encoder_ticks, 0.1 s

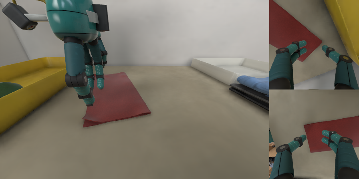R joints 117 26 -78 106 91 -86 96, 357 86 65, 0 0 -100, 98 18 0, 42, tips 0 -30 146, 12 29 147, -12 29 147. L joints 103 54 -69 84 89 -91 -74, 579 160 64, -1 0 -100, 59 80 -1, 42, tips 0 30 145, 12 -29 146, -12 -29 147. Torso joints 386. Base. Head 0 29. Camera 187 0 157, 88 0 -48, 0 -100 0
3380,2343,1155,3259,3084,1074,3135,42,0,-30,146,12,29,147,-12,29,147,3219,2667,1269,3007,3057,1017,1207,42,0,30,145,12,-29,146,-12,-29,147,386,0,0,2048,2049,2374

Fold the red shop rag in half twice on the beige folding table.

3383,2350,1158,3254,3090,1072,3021,42,0,-30,146,12,29,146,-12,29,147,3222,2671,1271,3014,3060,1013,1195,42,0,30,146,12,-28,147,-12,-29,146,386,0,0,2048,2049,2375
